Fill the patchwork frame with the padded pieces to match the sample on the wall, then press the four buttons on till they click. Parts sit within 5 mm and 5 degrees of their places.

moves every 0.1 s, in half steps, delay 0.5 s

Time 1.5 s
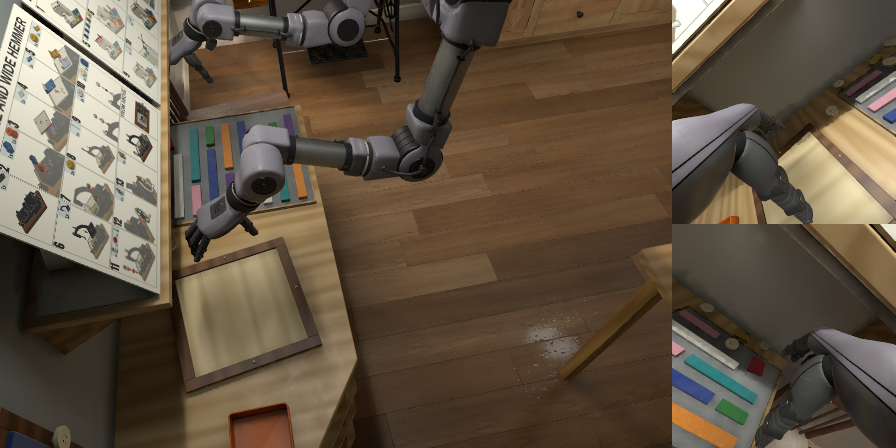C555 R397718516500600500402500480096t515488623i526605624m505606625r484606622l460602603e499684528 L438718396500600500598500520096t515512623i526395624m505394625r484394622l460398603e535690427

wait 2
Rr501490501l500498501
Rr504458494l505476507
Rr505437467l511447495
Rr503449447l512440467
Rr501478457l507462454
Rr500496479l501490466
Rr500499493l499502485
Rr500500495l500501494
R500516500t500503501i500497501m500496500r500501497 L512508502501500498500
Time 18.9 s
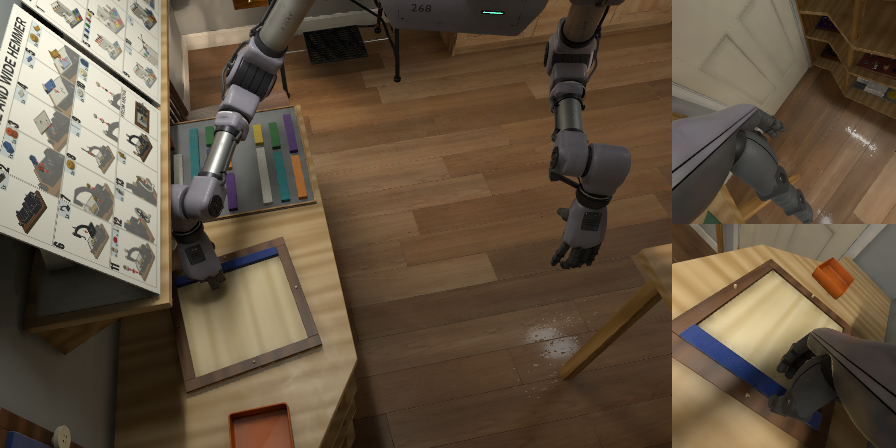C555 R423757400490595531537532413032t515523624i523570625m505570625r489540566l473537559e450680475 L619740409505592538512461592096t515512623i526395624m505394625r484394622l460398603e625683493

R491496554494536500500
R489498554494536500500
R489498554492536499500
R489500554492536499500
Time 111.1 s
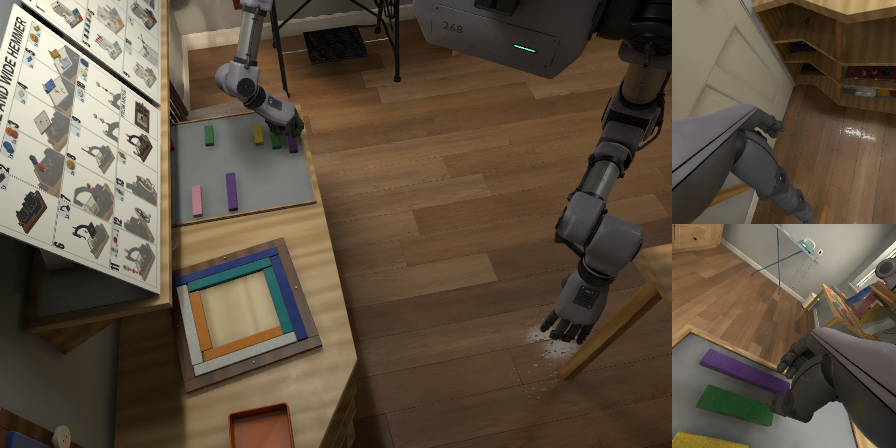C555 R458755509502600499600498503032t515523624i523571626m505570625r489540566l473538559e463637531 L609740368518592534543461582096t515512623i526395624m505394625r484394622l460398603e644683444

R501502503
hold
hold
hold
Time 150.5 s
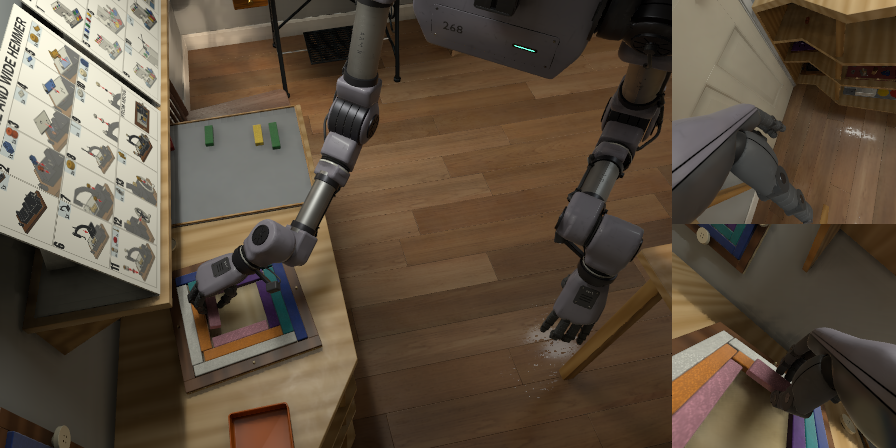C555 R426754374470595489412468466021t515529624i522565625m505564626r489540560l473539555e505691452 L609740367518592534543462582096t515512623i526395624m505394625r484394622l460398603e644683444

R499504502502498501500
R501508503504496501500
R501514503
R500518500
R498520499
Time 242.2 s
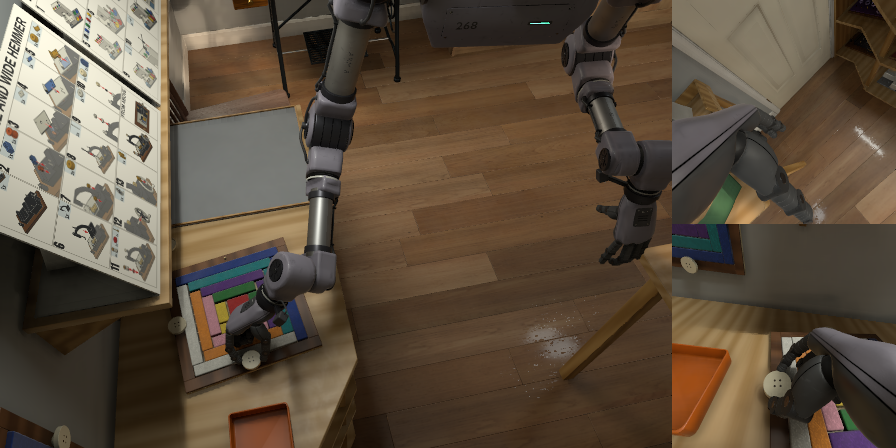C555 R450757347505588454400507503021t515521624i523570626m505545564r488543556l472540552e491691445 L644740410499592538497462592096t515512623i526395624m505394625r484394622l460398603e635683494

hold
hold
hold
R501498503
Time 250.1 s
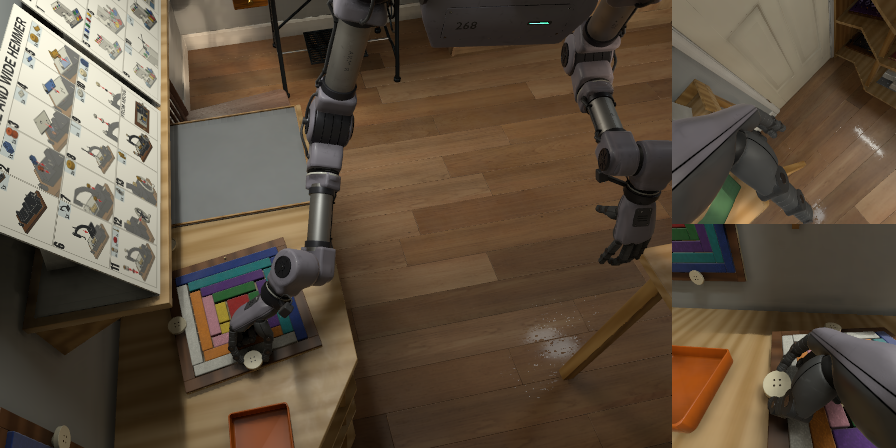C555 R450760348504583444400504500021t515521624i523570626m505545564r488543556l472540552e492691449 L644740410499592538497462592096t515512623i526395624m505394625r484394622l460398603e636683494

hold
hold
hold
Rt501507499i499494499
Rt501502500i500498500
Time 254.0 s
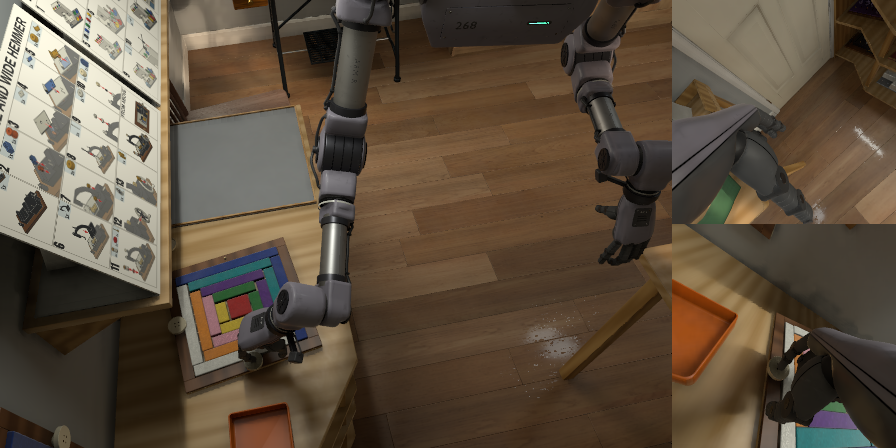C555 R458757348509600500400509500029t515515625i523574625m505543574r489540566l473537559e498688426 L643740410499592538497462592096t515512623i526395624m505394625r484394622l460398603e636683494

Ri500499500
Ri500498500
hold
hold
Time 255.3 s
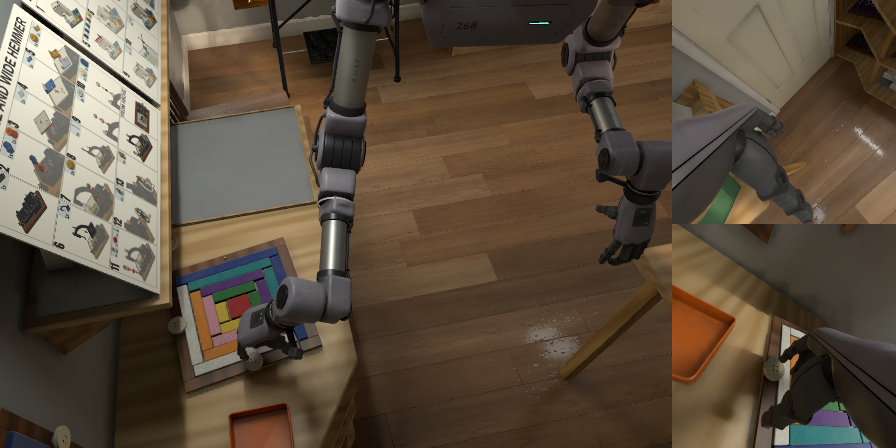C555 R458753348510600500400510500062t515499626i525595627m505558610r489540566l473537559e498688427 L644740410499592538497462592096t515512623i526395624m505394625r484394622l460398603e636683494

hold
R483498517t500507501i500499500m500498500
R463496538501498503500t500510501i500495500m500494500
R444498561t500512501i499493500m500491500
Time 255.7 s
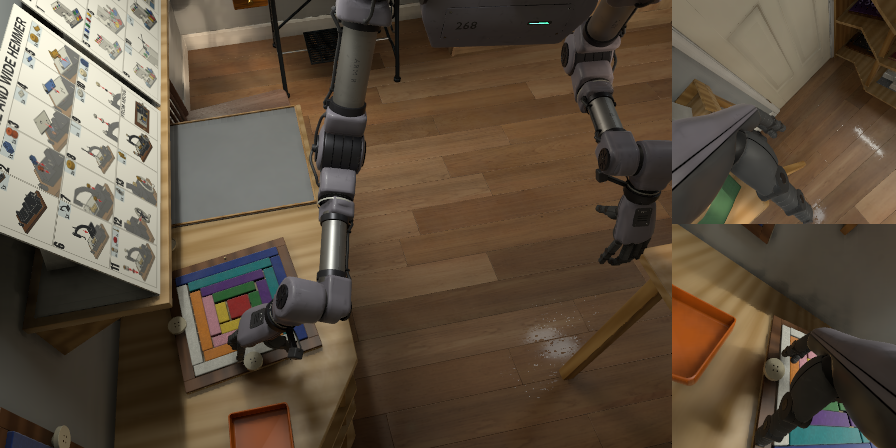C555 R458753348510600500400510500096t515488623i526603625m505604625r489540566l473537559e498688427 L644740410499592538497462592096t515512623i526395624m505394625r484394622l460398603e636683494

R434500572499500502500t500511500i499493499m500490500
R427500578499500502500t500511500m500490500
R425498579501498503500t500511500i500495499m500489500
R425500577501498503500i499493500m500489500
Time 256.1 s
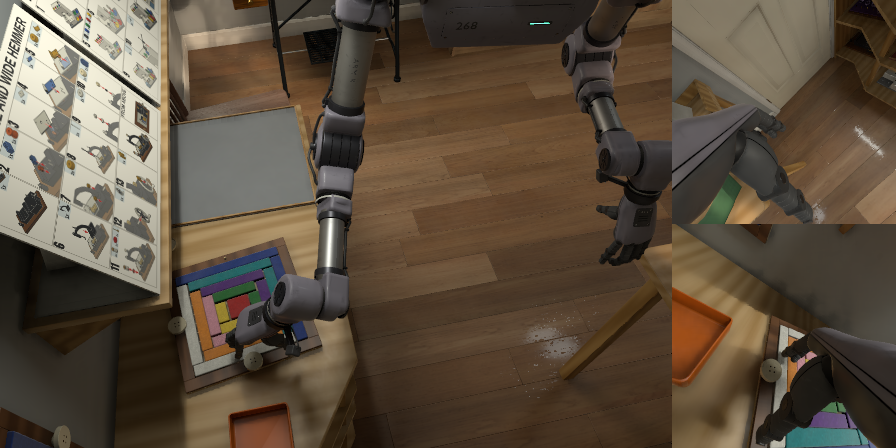C555 R454752352509600500400509499092t515494624i525599626m505603625r489540566l473537559e494689431 L644740410499592538497462592096t515512623i526395624m505394625r484394622l460398603e636683494

R427500578499498504500t500506500i499491500m500489500
R427500578t500504500i499490500m500495500
R427500578501500503500t500503500i500496500m500495500
R428498576501500503500t500499500i500501500m500499500
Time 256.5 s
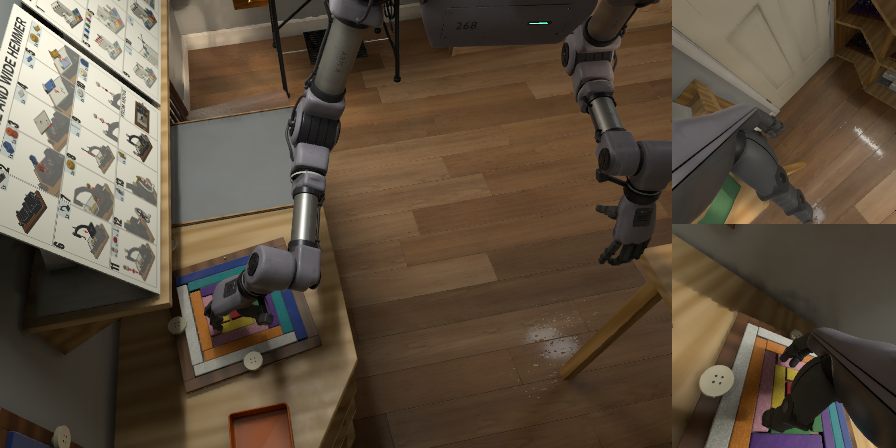C555 R441752366507600500400507499070t515506624i525592626m505592625r489540566l473537559e484688443 L644740410498592539497461592096t515512623i526395624m505394625r484394622l460398603e636683494

R425500577499498504500t500504500i500499500m500496500
R425500579t500501500m500499500
R427500580501500503500t500502500i500498500m500498500
R428498576501500503500t500499500i500498500m500501500
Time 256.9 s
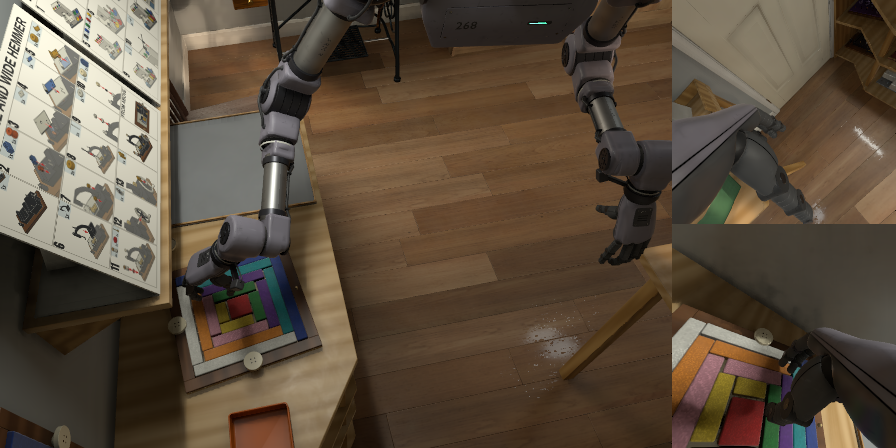C555 R425752383505600500400505498052t515514624i524581626m505581625r489540566l473537559e469682460 L644740410498592539497461592096t515512623i526395624m505394625r484394622l460398603e636683494

R428500576501498504500
R435504568
R445510559499500502500
R458514545
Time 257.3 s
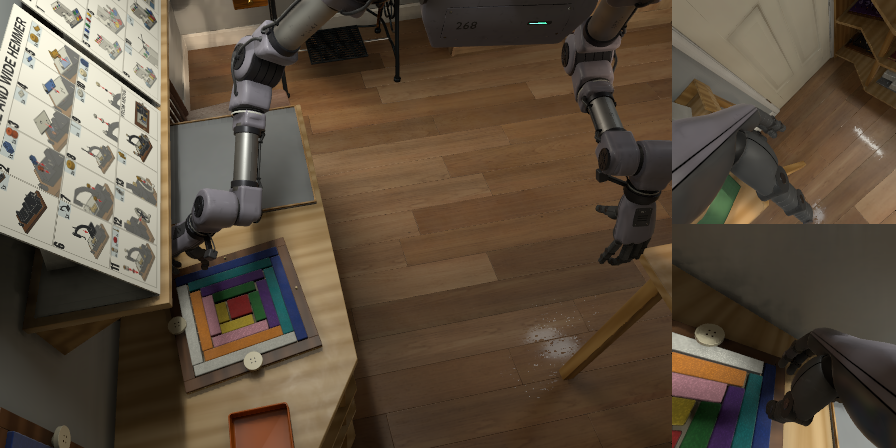C555 R408752400503600500400503497048t515516624i523580626m505578625r489540566l473537559e455669472 L644740410498592539497461592096t515512623i526395624m505394625r484394622l460398603e636683494

R473516528
R488514515
R496510505
hold
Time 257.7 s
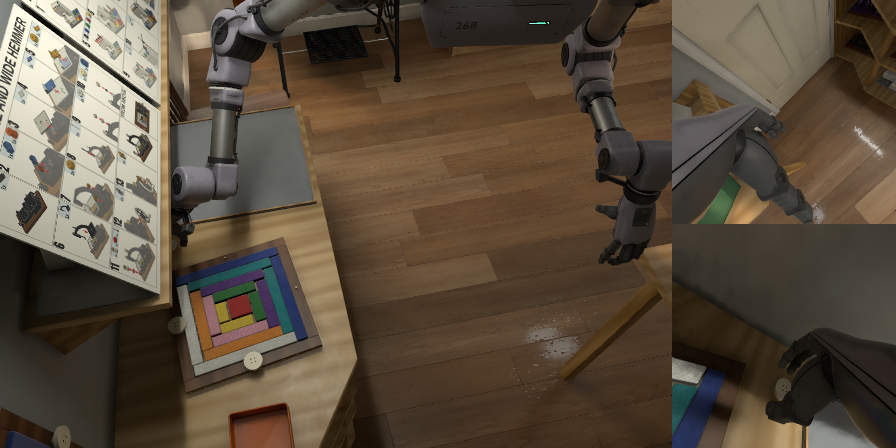C555 R393753416501600500400501496048t515515624i523578626m505579625r489540566l473537559e446658478 L644740410499592538497461592096t515512623i526395624m505394625r484394622l460398603e636683494

hold
hold
R502522501
R504542499501500503500
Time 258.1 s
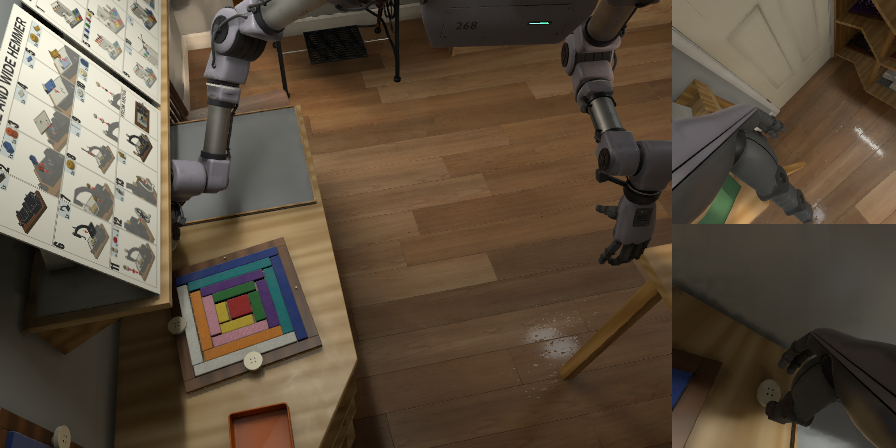C555 R388756421501600500400501496048t515515624i523578626m505579625r489540566l473537559e446657479 L644740410499592538497462592096t515512623i526395624m505394625r484394622l460398603e636683494

R507538498
R504522499
R497508501
R500504500
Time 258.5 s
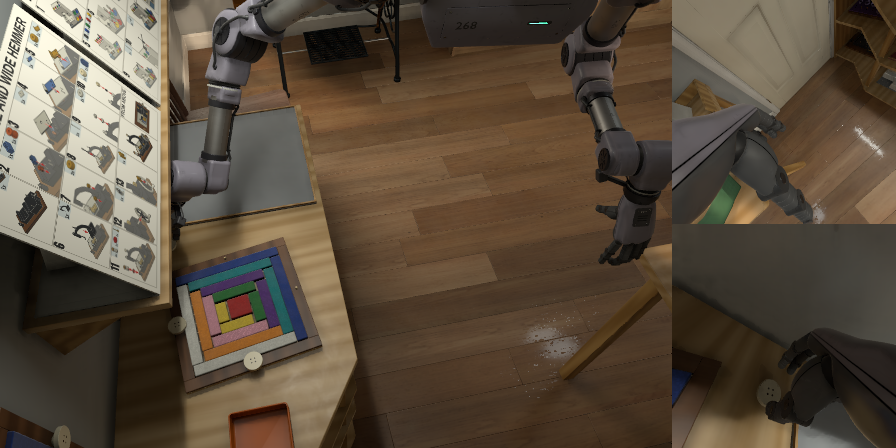C555 R388757421500600500400500496048t515515624i523578626m505579625r489540566l473537559e447658479 L644740410499592538497462592096t515512623i526395624m505394625r484394622l460398603e636683494

hold
Rt500502500i500498500m500498500
Rt500505500i499494500m500495500
Rm500495500
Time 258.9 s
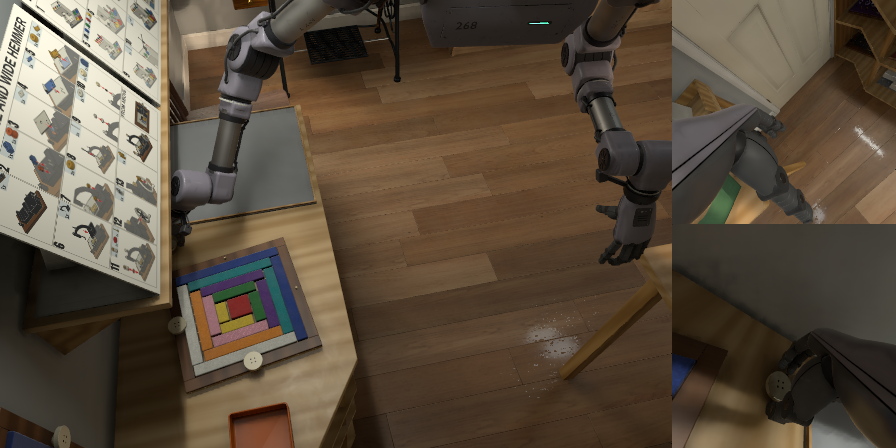C555 R389764421500600501400500496048t515515624i523578626m505579625r489541566l473537559e453666475 L644740410499592538497462592096t515512623i526395624m505394625r484394622l460398603e635683494

Rt500504500i499494500m500495500
Rt500504500i499494500m500495500
Ri499494500m500495500
R500496500t500499500i500499500m500495500
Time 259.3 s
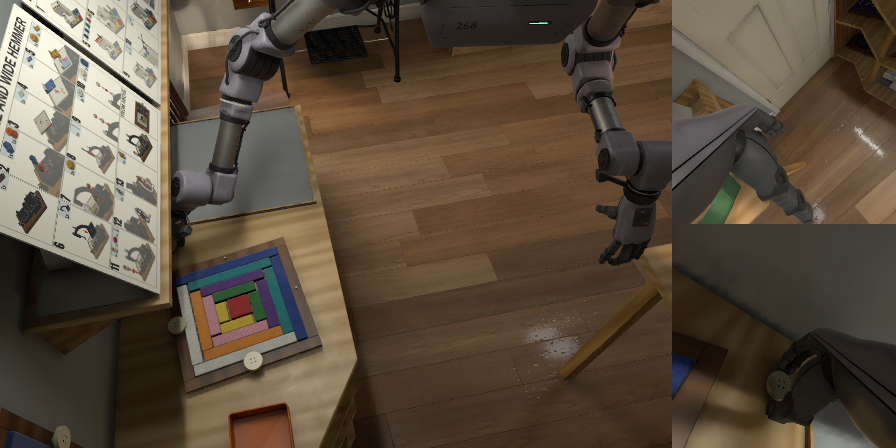C555 R389764421499600500400499496047t515516624i523577626m505578625r489541566l473537559e453666475 L644740410499592538497462592096t515512623i526395624m505394625r484394622l460398603e636683494

R500476500t500501500i500497500m500499500
R504456499t500507499i500496499m500499499r500500499
R531446492500498500500t501511498i500494498m500498498r500500497l500500497
R563450484499496497500m500497499
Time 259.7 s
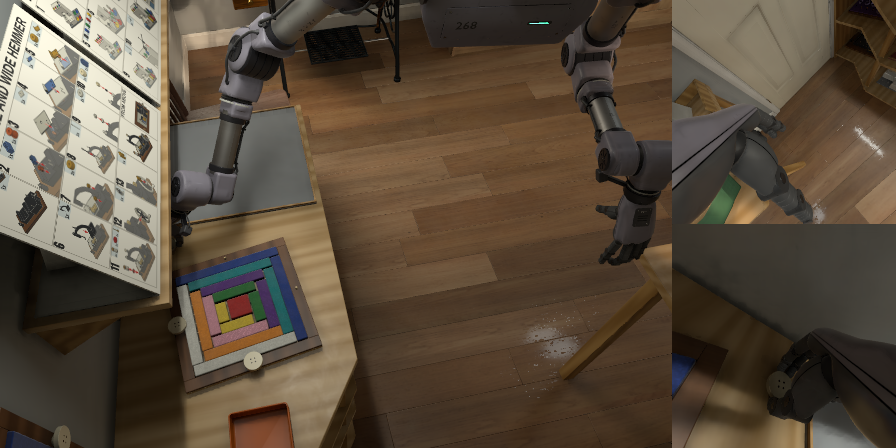C555 R389764421499600500400499496035t515520624i523570626m505571625r489541566l473537559e453666475 L644740410499592538497462592096t515512623i526395624m505394625r484394622l460398603e636683494

R583470481501494498500i499494499m500496499r500500497
R593488478501494498500r500500497l500500498
R593500478501494498500l500500498
R588502479499494497500r500500497l500500498
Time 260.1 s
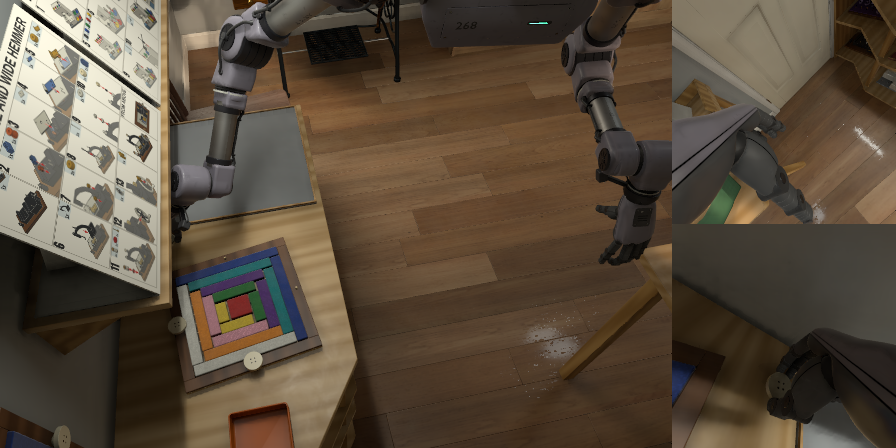C555 R390757421499600500400499496034t515520624i522569626m505570625r489541565l473537559e450661478 L644740410499592538497461592096t515512623i526395624m505394625r484394622l460398603e636683494

R572502483498496499500l500501498
R556502486500496500500r500501497l500501498
R535504491
R519508494
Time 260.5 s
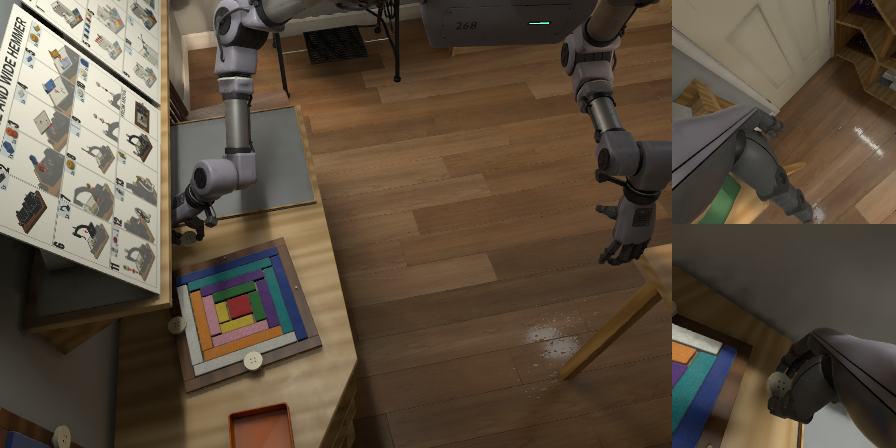C555 R408752417499600500400500492033t515521624i522569626m505569625r489541561l473537556e448655484 L644740410499592539497461592096t515512623i526395624m505394625r484394622l460398603e636683494

Rr500501499l500501499
R502504501
hold
hold
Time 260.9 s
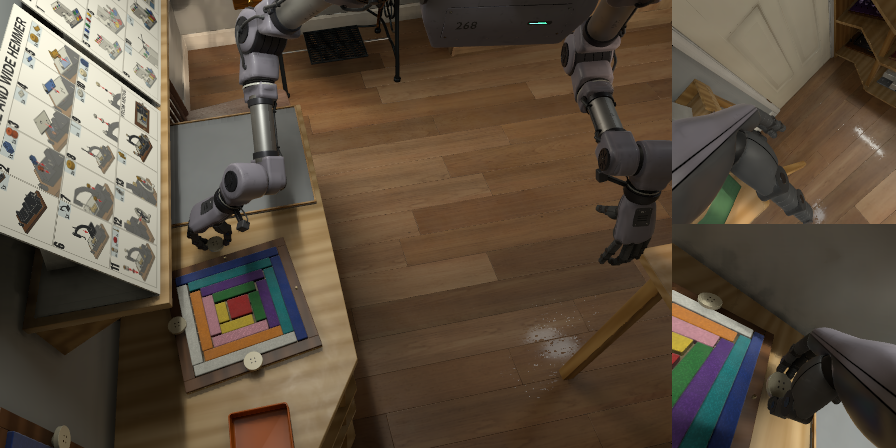C555 R423752414500600500401500489033t515521624i522569626m505569625r488541558l473538553e456663488 L644740410499592538497462592096t515512623i526395624m505394625r484394622l460398603e635683494

hold
R506508489496500499500
R512518479492498499500
R511518483
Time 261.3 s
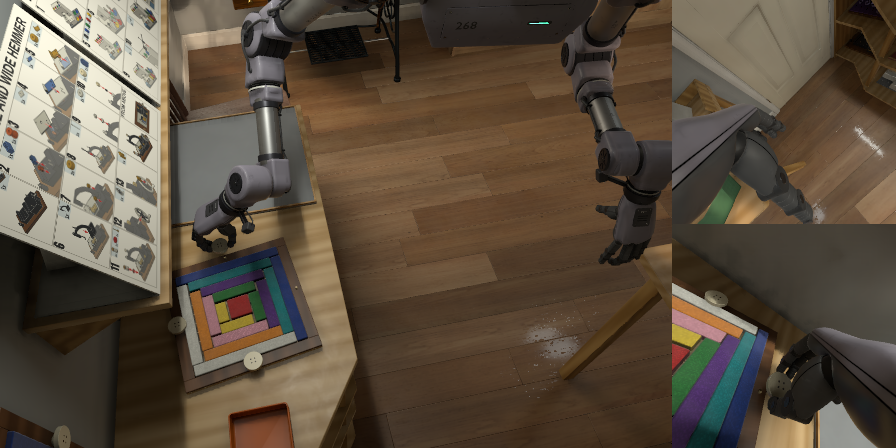C555 R424753413500600500401500489033t515521624i522569626m505569625r488542557l472539552e459665488 L644740410499592538497462592096t515512623i526395624m505394625r484394622l460398603e636683494

R504516495
R499512502
R499510502
R500508500
R500508500
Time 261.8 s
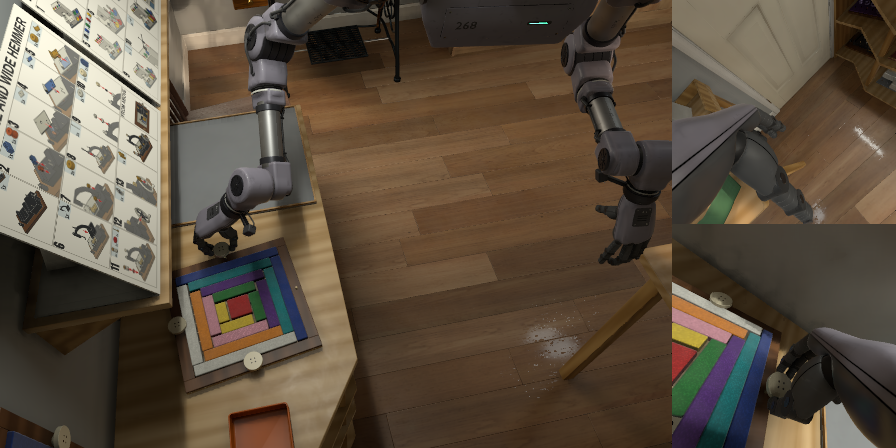C555 R426755411500600497401500488033t515521624i522569626m505569625r488542556l472539552e461668487 L644740410499592538497462592096t515512623i526395624m505394625r484394622l460398603e636683494

R500506500
hold
hold
hold
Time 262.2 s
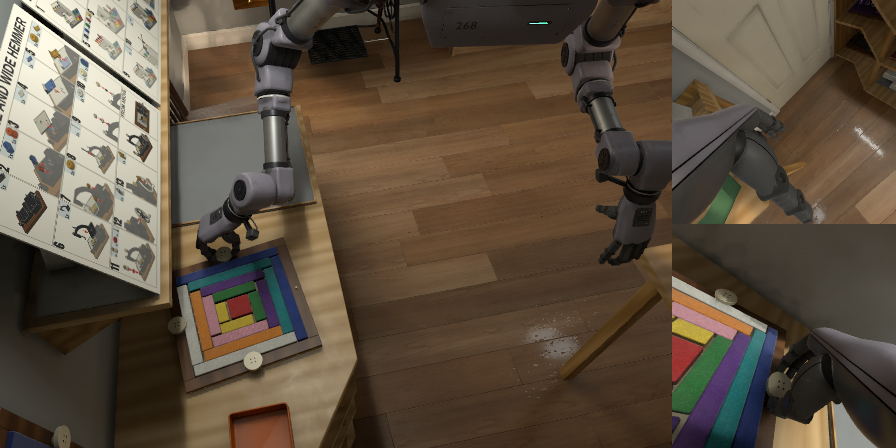C555 R426758410500600497401500488033t515521624i522569626m505569625r488542556l472539552e464671486 L644740410499592538497461592096t515512623i526395624m505394625r484394622l460398603e636683494

Rt500507499i500495499m500498499l500501500
Rt500502500i500498500m500499500l500501500
Rt500499500i500501500m500501500l500499500
Rl500499500
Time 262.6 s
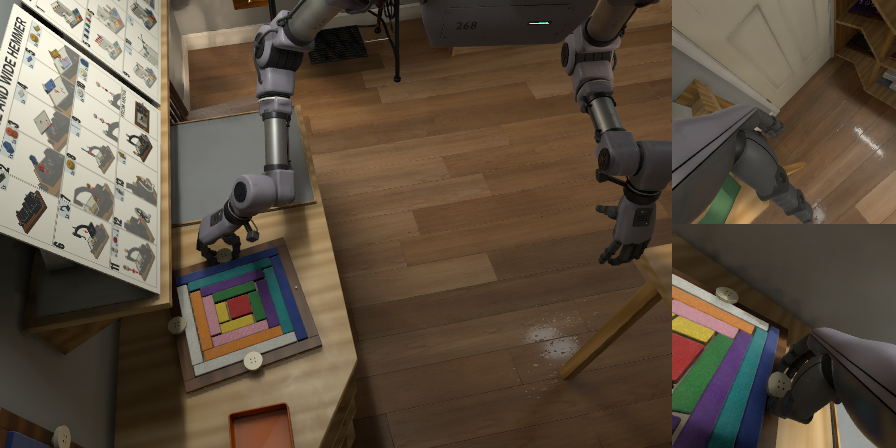C555 R426759410500600497401500488033t515521624i522569626m505569625r488542556l472539552e465671486 L644740410499592538497462592096t515512623i526395624m505394625r484394622l460398603e636683494

Rt500499500i500501500m500501500
Ri500501500m500501500
Rt500497500i500503500m500503500
Rt500494500i501508500m500507500r500499503l500500502
Rt500495500i501508499m500507500r500499505l500499505
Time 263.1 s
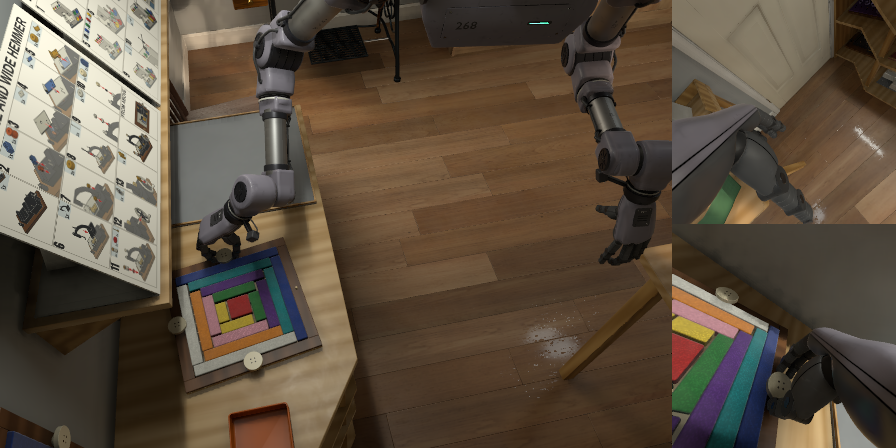C555 R426759410500600497401500488036t515519624i522570626m505570625r488542556l472539552e465671486 L644740410499592538497462592096t515512623i526395624m505394625r484394622l460398603e636683494

Rt500498500r500498506
Rt500501500r500499505l500499505
Rr500499504
Rr500500503
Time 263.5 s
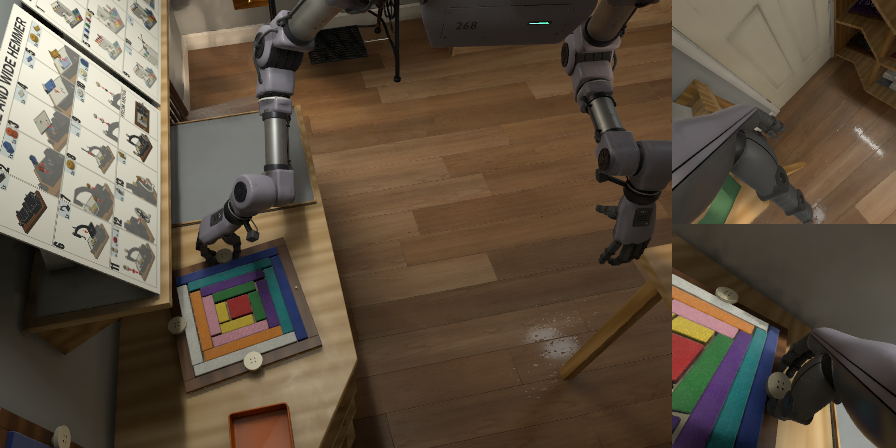C555 R426759410500600497401500488040t515517624i523572626m505573625r488542557l473539552e465671486 L644740410499592538497462592096t515512623i526395624m505394625r484394622l460398603e636683494

R500488500i500499500l500500501
R502476501501500498500
R515478501502500494500
R526486503506500489500
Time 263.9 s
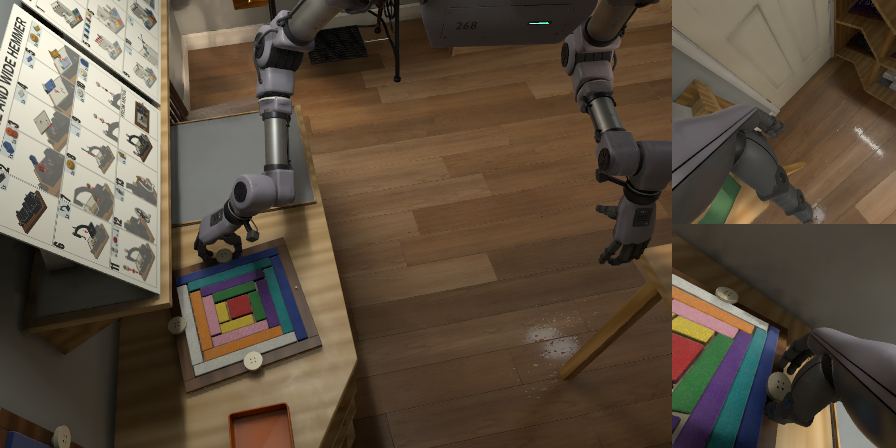C555 R426759410500600497401500488049t515514624i523579625m505579625r489540563l473538558e465671486 L644740410499592538497462592096t515512623i526395624m505394625r484394622l460398603e636683494

R535496504507500487500
R531502503504500489500
R519512500503500492500
R506518500
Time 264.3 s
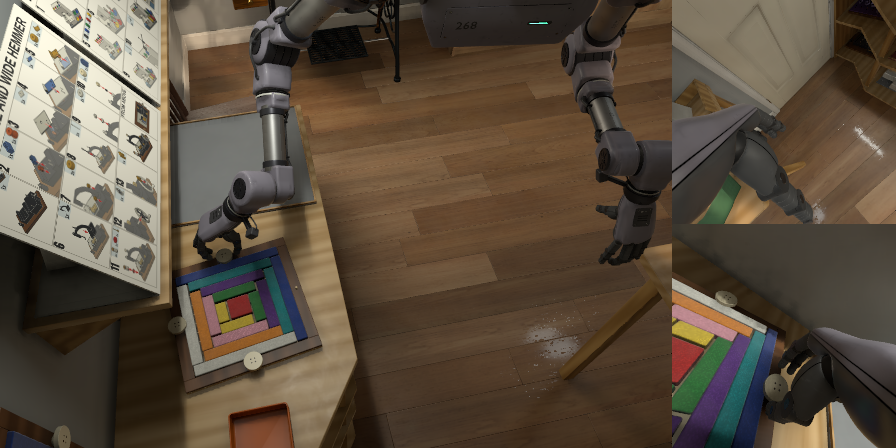C555 R427756410501600497401501488048t515515624i523579625m505579625r489540566l473538559e463669487 L644740410499592538497461592096t515512623i526395624m505394625r484394622l460398603e636683494

R503518499
R502518501
Ri500502501m500502501
R506512502m500503501
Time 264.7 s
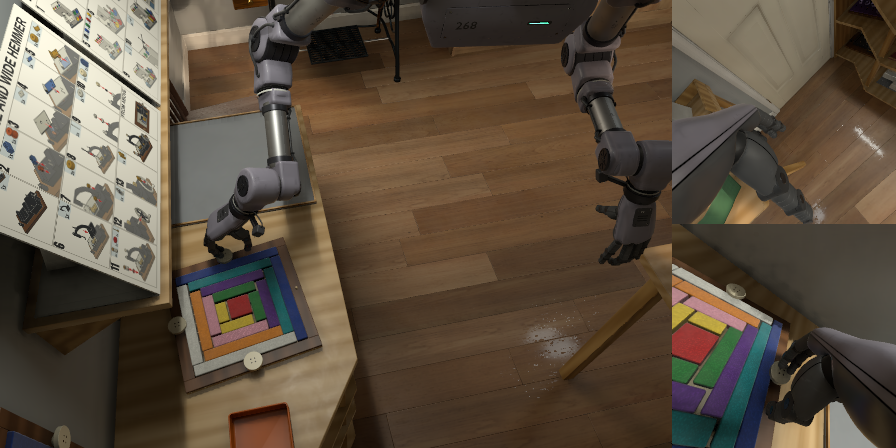C555 R434755411509600500401509488048t515515624i523578625m505579625r489540566l473538559e462668488 L644740410499592538497461592096t515512623i526395624m505394625r484394622l460398603e636683494

R506492502i500504502m500504502
R506474502i500504501m500504501
R500474500m500501500
Ri500499500
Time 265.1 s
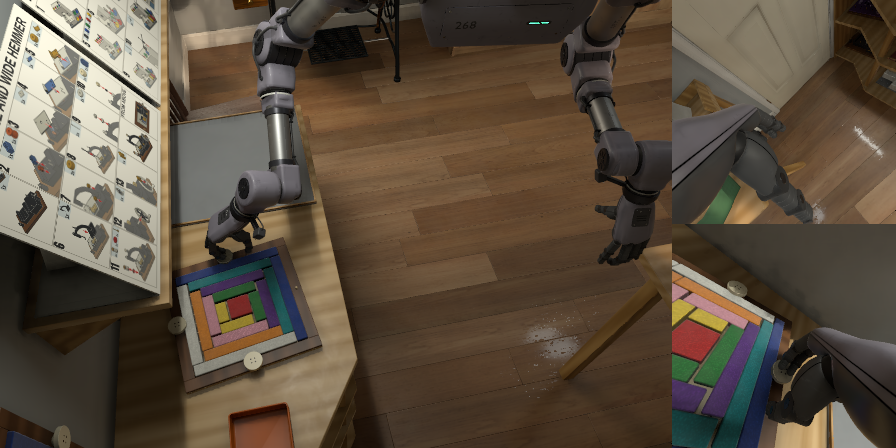C555 R433757411508600500401508488046t515515624i523576624m505576624r489540566l473538559e465670487 L643740410499592538497461592096t515512623i526395624m505394625r484394622l460398603e635683494

R502500501501500498500i500499500m500499500
Rm500499500
R497500503
R483504517500506500500
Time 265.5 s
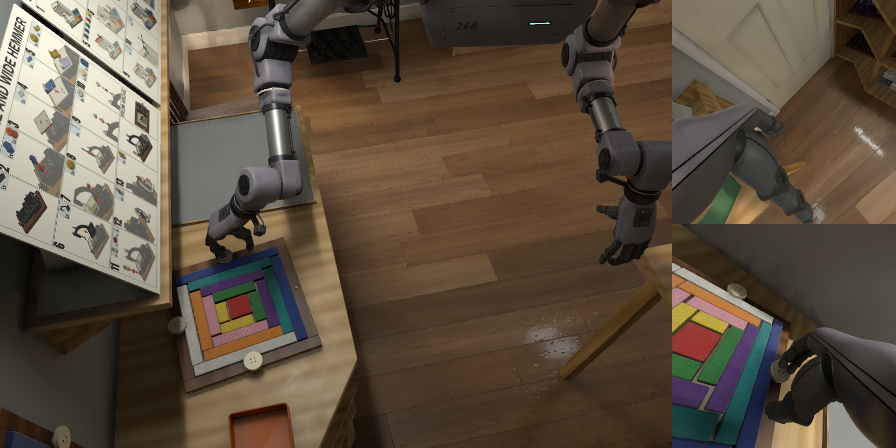C555 R434753411509600501401509488049t515515624i523580626m505580626r489540566l473538559e462668488 L644740410499592538497462592096t515512623i526395624m505394625r484394622l460398603e636684494

R465506538499514502500
R445504559501522503500
R433502574501526503500
R427500578501528504500
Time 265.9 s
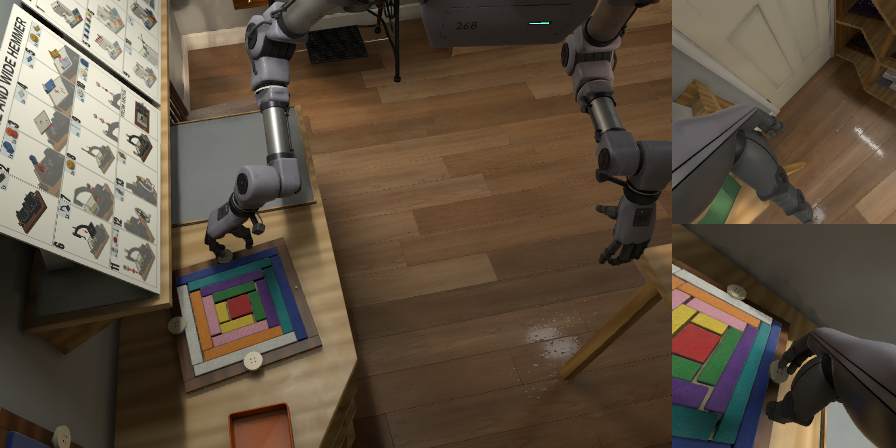C555 R434753411510599501401510488049t515515624i523579626m505579625r489540566l473538559e461667488 L644740410499592538497462592096t515512623i526395624m505394625r484394622l460398603e636683494

R427500580501528504500
R426500582501528504500
R427500580501528503500
R429500581501528503500
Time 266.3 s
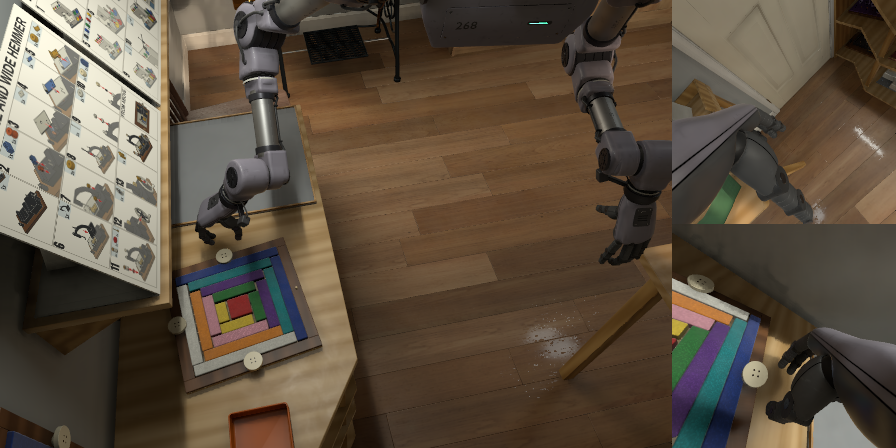C555 R425754421509600500400509501049t515515624i523579626m505579625r489540566l473538559e456661490 L644740410499592538497461592096t515512623i526395624m505394625r484394622l460398603e636683494

R427498580501528504500
R427500580502528505500
R426500582503528503500
R429498579503528503500
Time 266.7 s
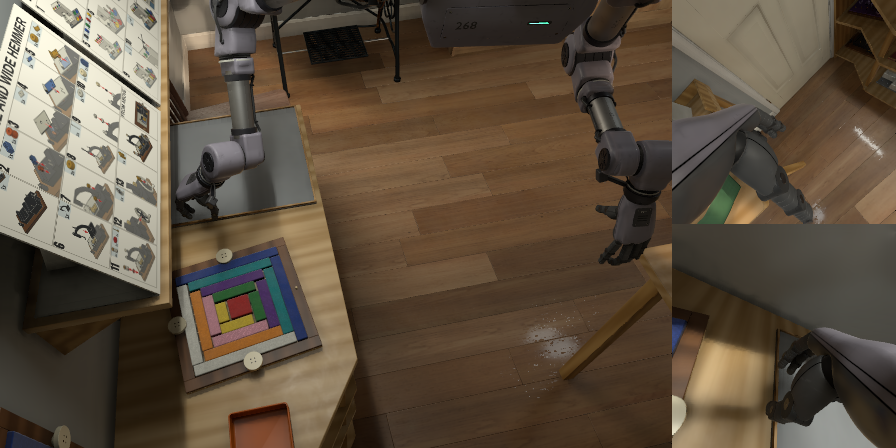C555 R409754439506600498403506522049t515515624i523579626m505579625r489540566l473538559e446648491 L644740410499592538497461592096t515512623i526395624m505394625r484394622l460398603e636683494

R429498579503528503500
R434500572503526503500
R444502561503522503500
R458504546501516503500
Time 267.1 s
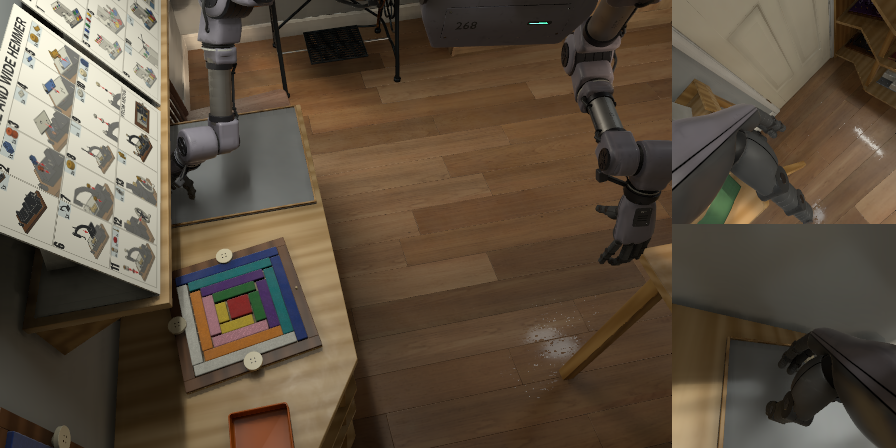C555 R392754457503600498409504542049t515515624i523579626m505579625r489540566l473538559e442641490 L644740410499592538497461592096t515512623i526395624m505394625r484394622l460398603e636683494

R474504531501512503500
R485502518
R493502508502502501500
R496502505
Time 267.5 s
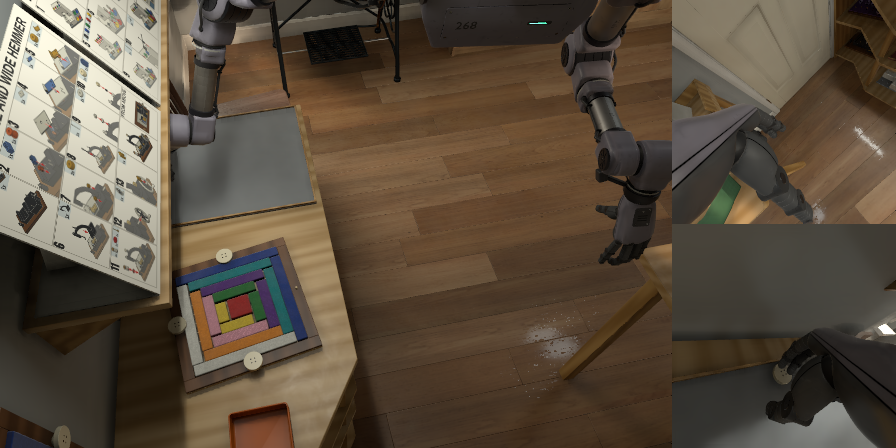C555 R377754473501600499420501560048t515515624i523579626m505579625r489540566l473538559e442642488 L644740410499592538497462592096t515512623i526395624m505394625r484394622l460398603e636683494

hold
hold
hold
R502522501500502500500
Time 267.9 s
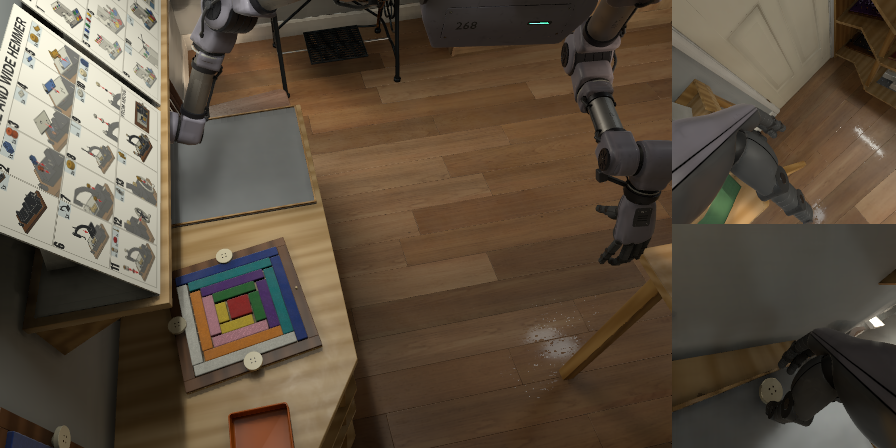C555 R371755479500600500424500565048t515515624i523579626m505579625r489540566l473538559e443647487 L644740410499592538497462592096t515512623i526395624m505394625r484394622l460398603e636683494

R504540501
R506538500
R502522501
R500510500
hold
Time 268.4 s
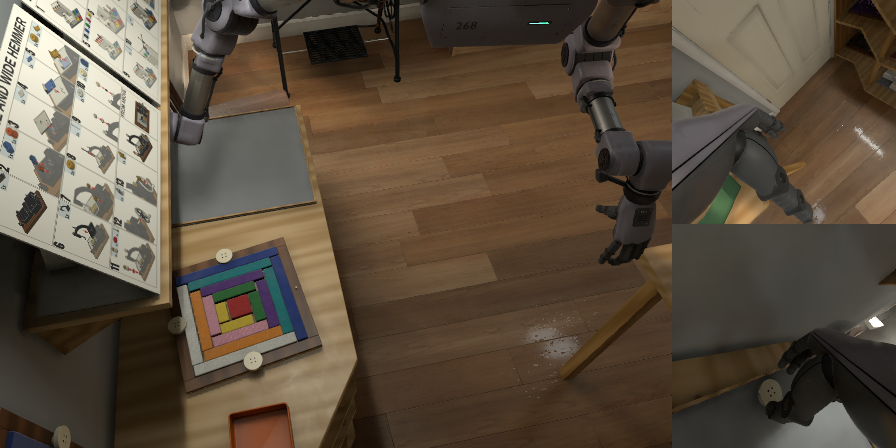C555 R371755480500600500424500566048t515515624i523579626m505579625r489540566l473538559e443648486 L644740410499592538497462592096t515512623i526395624m505394625r484394622l460398603e636683494

hold
Rt500502500i500497500m500498500
Rt500505500i499494500m500495500
Rm500495500
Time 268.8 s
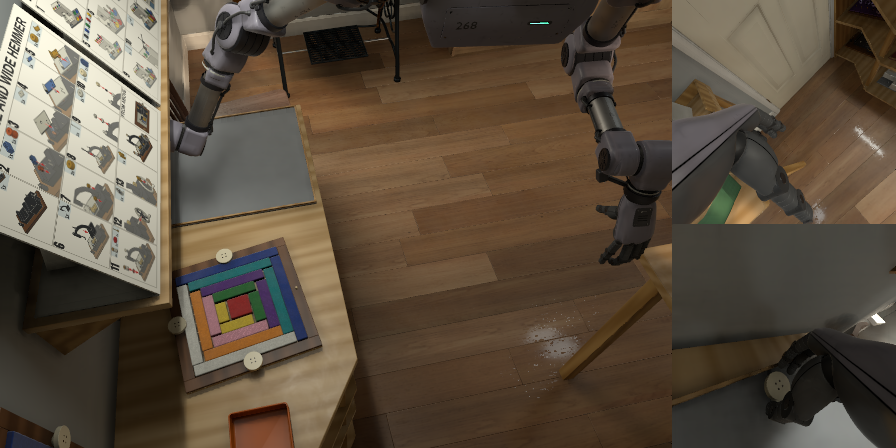C555 R372762480500600500425500566048t515515624i523579626m505579625r489540566l473538559e448658482 L644740410499592538497462592096t515512623i526395624m505394625r484394622l460398603e635683494

Rt500505500i499494500m500495500
Rt500504500i499494500m500495500
Rt500504500i499494500m500495500
R498496499t500499500i500498500m500495500
R498476499m500494500
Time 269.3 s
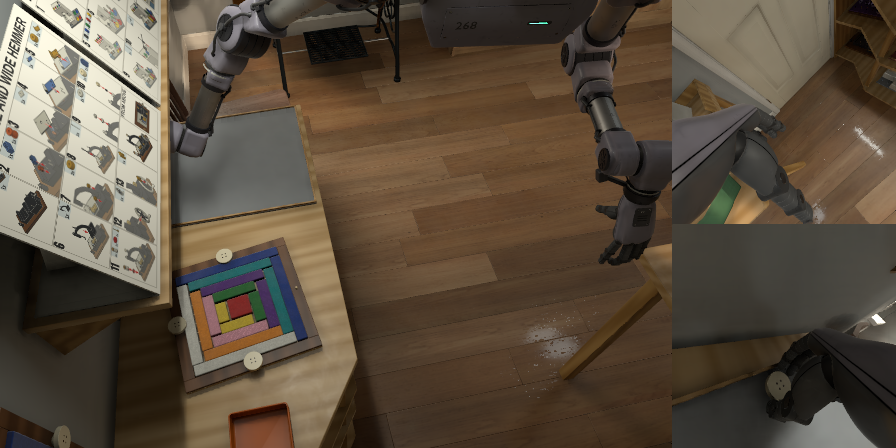C555 R372762480500600500425500566040t515519624i523574626m505574625r489540566l473538559e449658482 L644740410499592538497461592096t515512623i526395624m505394625r484394622l460398603e636683494

R505454493t501506499i500495499m500499499
R529448472t501512498i499493498m500499498r500500497l500500498
R558460451i500494499m500499499
R576478436m500497499r500500497l500500497
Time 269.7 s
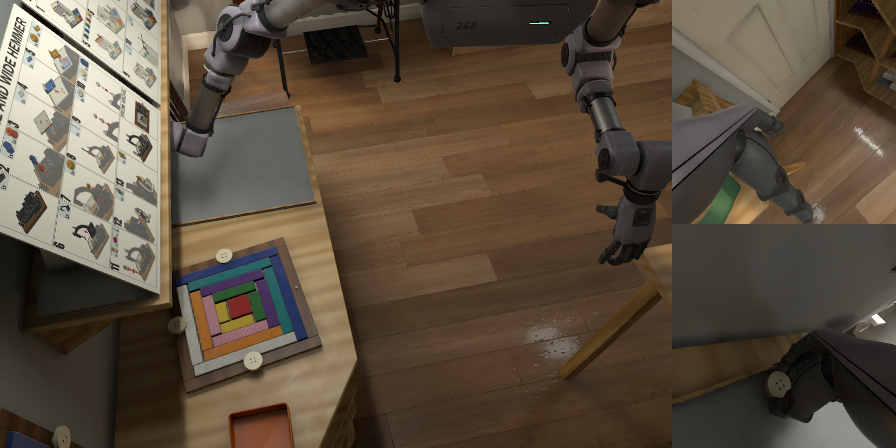C555 R372762480500600500425500566034t515520625i523570626m505570626r489540566l473538559e449658482 L644740410499592538497462592096t515512623i526395624m505394625r484394622l460398603e636683494

R579492433499498497500t501509499r500500497
R583498430i499493498l500500498
R581500429500498500500r500500497l500500498
R578502430
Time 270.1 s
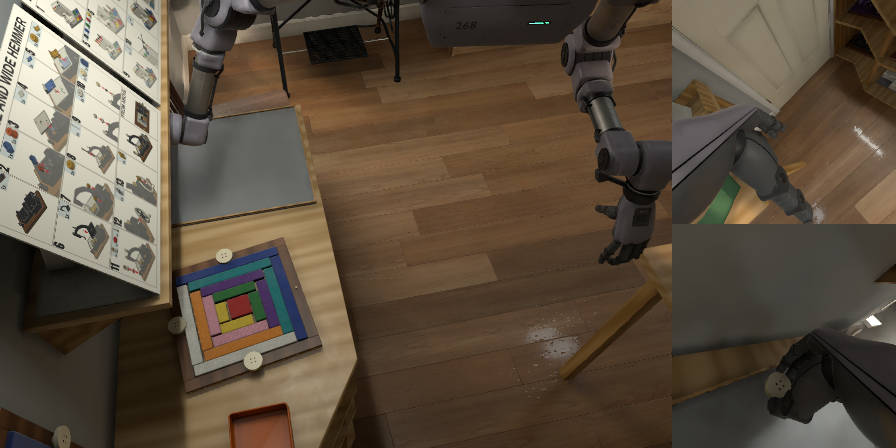C555 R376753476499600500425499566033t515520624i522569626m505569625r489540564l473538558e443646487 L643740410499592539497461592096t515512623i526395624m505394625r484394622l460398603e636683494

R578502430501498498500r500501497l500501498
R578502430
R578502430
R581502429498498499500i500494499r500501499l500501498
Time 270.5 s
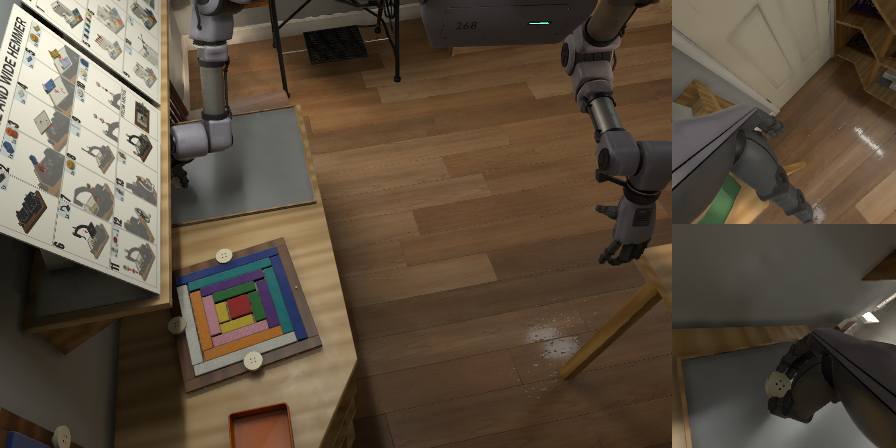C555 R393751461500600500424500565033t514520625i522569626m505569625r489540561l473538556e439637487 L644740410499592538497461592096t515512623i526395624m505394625r484394622l460398603e636683494

R581500429
R577500432
R578502430500498500500
R580502431
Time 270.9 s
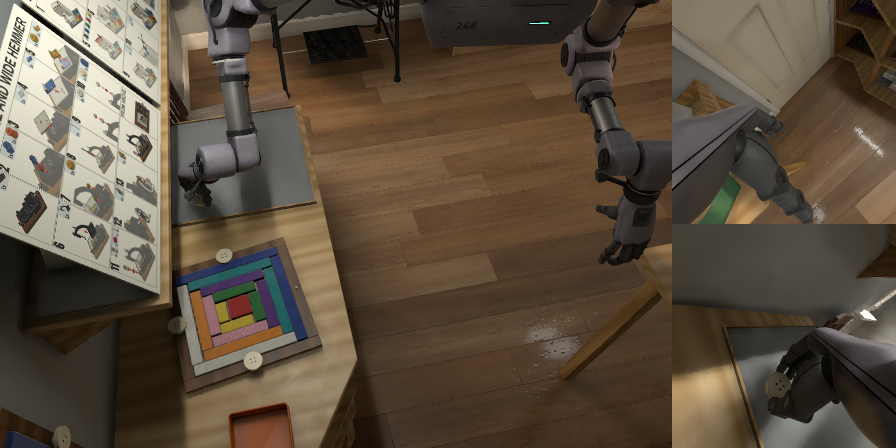C555 R410751446500600501424499565033t514520625i522568625m505568625r488541558l473539553e443646488 L644740410499592538497462592096t515512623i526395624m505394625r484394622l460398603e635683494

R580502431
R577502432
R577502432500498500500
R578502430
